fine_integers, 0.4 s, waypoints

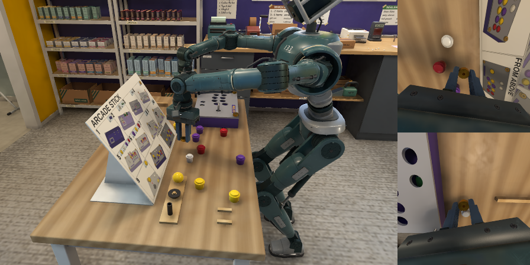R 566 -43 62, 1 0 -100, 97 26 1, 24. L 518 363 60, 0 0 -100, 94 -33 0, 24. Base. Camera 378 1232 572, 8 -87 -49, -100 -10 0
56646,-4349,6230,19067,24884,94,2379,51762,36322,6006,25656,18121,-6,2386,0,0,0

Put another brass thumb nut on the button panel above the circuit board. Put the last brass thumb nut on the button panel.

53788,-7267,9472,11710,29160,66,35,51213,31066,9187,19760,24420,-3,33,9,8,1
